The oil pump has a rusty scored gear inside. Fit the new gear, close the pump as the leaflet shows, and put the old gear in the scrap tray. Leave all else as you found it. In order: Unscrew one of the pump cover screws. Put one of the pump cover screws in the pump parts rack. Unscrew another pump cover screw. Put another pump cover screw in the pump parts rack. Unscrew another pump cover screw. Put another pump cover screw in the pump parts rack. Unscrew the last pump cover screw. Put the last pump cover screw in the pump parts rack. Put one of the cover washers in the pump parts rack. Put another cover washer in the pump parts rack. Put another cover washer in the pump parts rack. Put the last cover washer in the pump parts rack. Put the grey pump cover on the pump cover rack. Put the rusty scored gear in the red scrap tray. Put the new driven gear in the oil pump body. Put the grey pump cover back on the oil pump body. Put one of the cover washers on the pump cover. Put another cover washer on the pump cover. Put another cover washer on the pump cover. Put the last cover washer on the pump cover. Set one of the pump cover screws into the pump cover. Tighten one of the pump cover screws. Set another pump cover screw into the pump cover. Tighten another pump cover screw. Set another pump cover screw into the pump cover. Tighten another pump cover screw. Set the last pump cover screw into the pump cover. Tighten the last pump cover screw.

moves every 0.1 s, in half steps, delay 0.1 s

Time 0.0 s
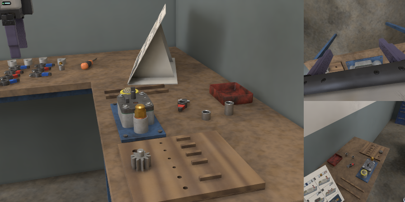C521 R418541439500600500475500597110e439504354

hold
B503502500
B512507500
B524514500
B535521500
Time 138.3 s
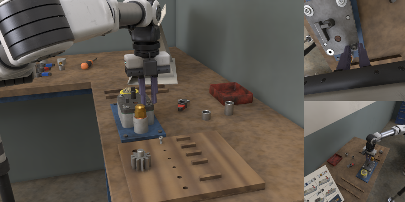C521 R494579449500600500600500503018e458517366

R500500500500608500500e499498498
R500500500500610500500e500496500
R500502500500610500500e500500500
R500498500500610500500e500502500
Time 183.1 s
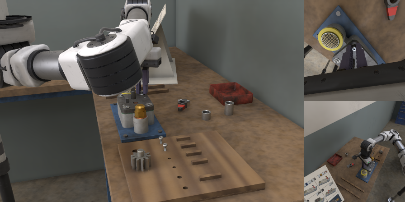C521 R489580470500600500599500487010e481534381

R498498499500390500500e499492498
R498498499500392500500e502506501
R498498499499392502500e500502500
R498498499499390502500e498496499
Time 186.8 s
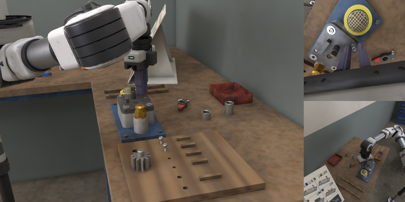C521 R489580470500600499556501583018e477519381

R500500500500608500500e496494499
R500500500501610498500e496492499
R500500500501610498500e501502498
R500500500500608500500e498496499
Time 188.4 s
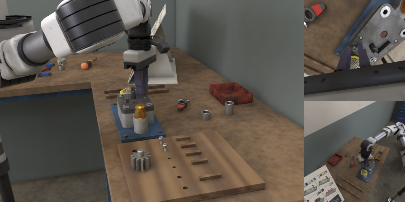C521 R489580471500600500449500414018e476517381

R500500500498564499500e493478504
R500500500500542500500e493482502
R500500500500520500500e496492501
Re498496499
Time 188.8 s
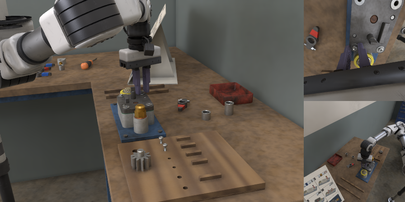C521 R489580471500600500414500448018e475514382

hold
hold
R500500500500500500482
hold
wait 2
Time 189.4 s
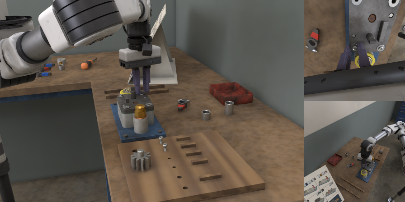C521 R489580471501600500413500451018e474513382

hold
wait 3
R500500500500498500500
R500500500500488500500
R500500500500476500500
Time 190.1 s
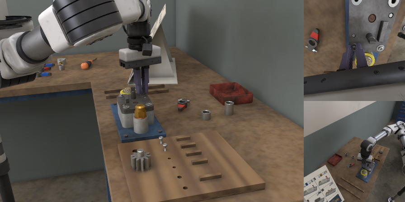C521 R489580471500600500413500450010e474513382

R500500500500454500500
R500500500500432500500
R500500500500412500500
R500500500500400500500
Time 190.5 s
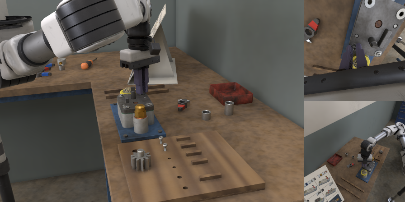C521 R489580471500600500434500425010e476517381

R500498500500392500500e519548499
R499498502500390500500e518548501
R499498502500390500500e515542504
R499498502500392500500e512540503
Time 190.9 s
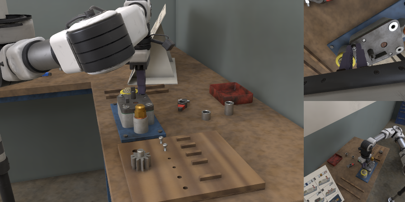C521 R489580471500600500504500400010e479526381

R500498500500392500500
R500500500500390500500
R500500500500390500500e502504501
R499500502499390502500e500496500
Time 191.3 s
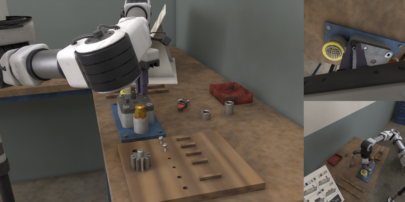C521 R489580470500600500581500441010e481534381

R499500502499392502500e502502501
R499500502500392500500e498496499
R499500502502390501500e500502500
R499500502502390501500e502512501
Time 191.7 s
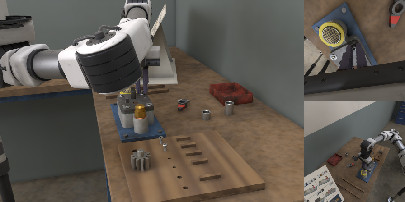C521 R489579470500600499600500506010e481533381

R499500502499390502500e500498500
R499500502500390500500e500502500
R498500501500390500500e499496498
R498500501502392501500e498494499
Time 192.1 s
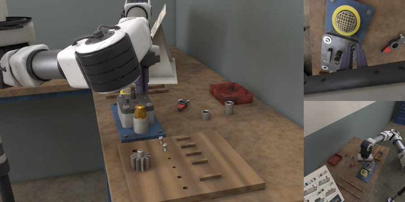C521 R489579470500600499565500576010e481534382

R498500501499392502500e504508501
R500500500499390502500e502504501
R499500502499390502500e500496500
R498500501500390500500e502506501
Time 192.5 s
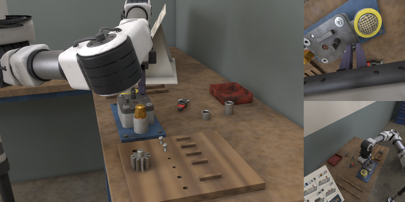C521 R489579470500600500490500600010e482534381

R499500502500390500500e499496498
R499500502500392500500e499496498
R500500500500402500500e502510501
R500500500500416500500
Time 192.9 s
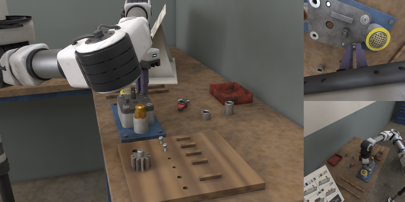C521 R489579470500600500422501563010e481534381

R500500500500438500500
R500500500500458500500
R500500500500478500500
hold
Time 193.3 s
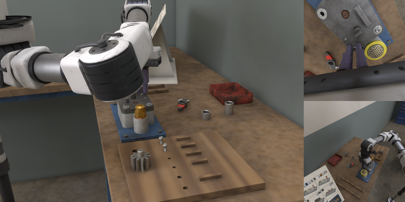C521 R489579471501600500402501517010e482538382

hold
R500500500500500500514
R500500500500500500508
hold
hold
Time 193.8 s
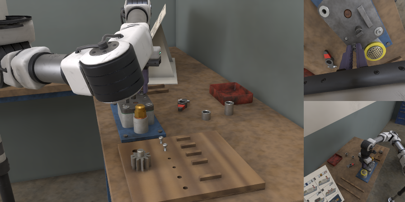C521 R489579470501600500401501516022e482538382

hold
hold
R500500500500502500500
R500500500500512500500
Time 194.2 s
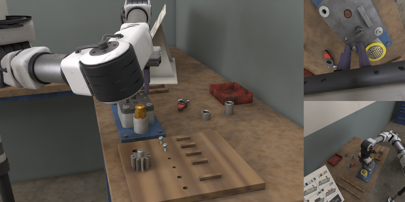C521 R489579470501600500401501516018e482538382

R500500500500524500500
R500500500500546500500
R500500500500568500500
R500500500500588500500
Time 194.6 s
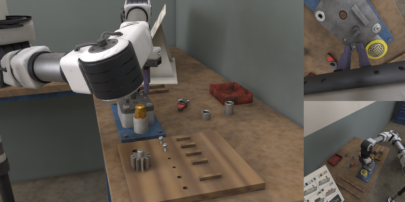C521 R489579470501600500409501540018e482535382

R500500500500602500500
R500500500500608500500
R500500500502610501500
R500500500502610501500
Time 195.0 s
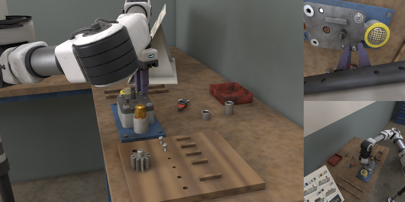C521 R489579470500600499460501592018e479528381

R500500500500608500500e485454500
R500500500500608500500
R500500500500610500500
R500500500500610500500
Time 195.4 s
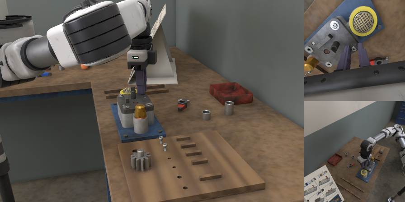C521 R489579470500600500528500596018e477521381

R500498500500608500500e496490499
R500498500500608500500e501504498
R500500500502610501500e503512497
R500500500500610500500e496494499
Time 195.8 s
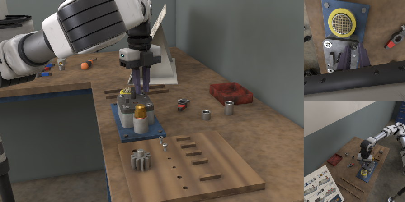C521 R489579470500600500588501547018e476517381

R500502500500610500500e500504500
R500502500500610500500e500498500
R500500500501608498500e504510499
R500498500499608498500e500498500
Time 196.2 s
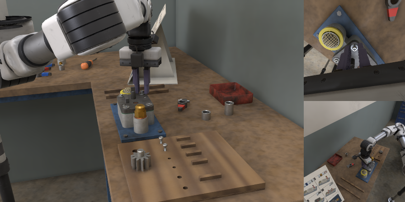C521 R489579470500600500591501459018e476517381

R500500500500610500500e500502500
R501500498500610500500e498496499
R500500500500608500500e496492499
R500500500500608500500e500500500
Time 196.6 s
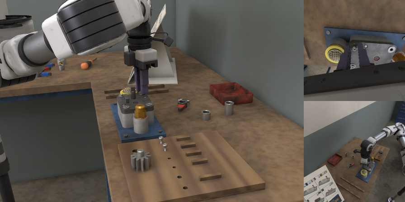C521 R489579470500600500544500410018e476517381

R500500500500610500500e500500500
R500500500500610500500e502506499
R498500499500608500500e498492501
R500500500500598500500e502504501
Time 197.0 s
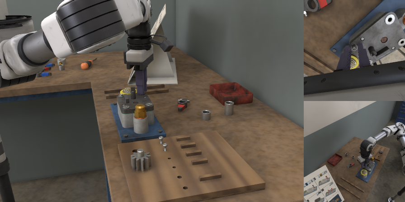C521 R489579471500600500466500406018e476517381

R500500500500584500500e502506501
R500500500500562500500
R500500500500542500500
R500500500500522500500
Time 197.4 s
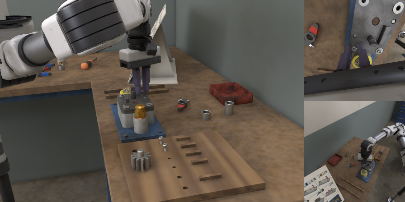C521 R489579471500600500418500442018e475516381

hold
R500500500
hold
R500500500500500500482
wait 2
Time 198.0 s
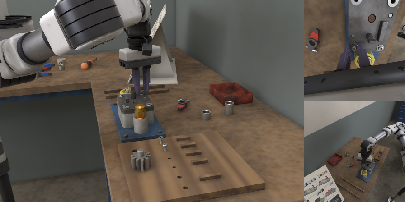C521 R489579471500600500413500451018e475515381

hold
hold
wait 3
R500500500500498500500
R500500500500488500500
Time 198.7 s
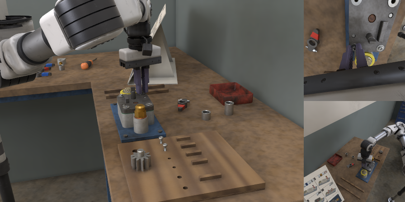C521 R489579471500600500413500451010e475515381

R498498499500474500500
R498498499500454500500e509524498
R498498499500432500500e513534497
R498498499500412500500e515540498
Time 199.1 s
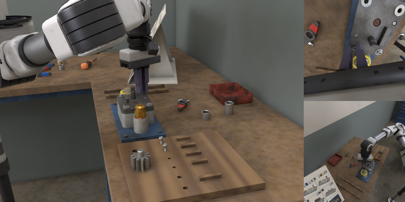C521 R489579471500600500428500431010e476518381

R498498499500398500500
R498498499500392500500
R498498499500390500500
R500500500500390500500
